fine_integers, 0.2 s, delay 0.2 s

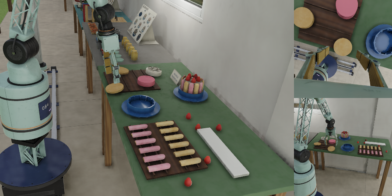R 526 70 100, 11 8 -99, 63 -78 0, 121. Base. Camera 1003 -1291 743, -17 86 -47, 97 23 7
52647,6985,9964,-29138,-10358,-1975,12063,0,0,0

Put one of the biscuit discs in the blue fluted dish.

53123,7539,6618,-29545,-9044,-2595,11775,-1,-4,0
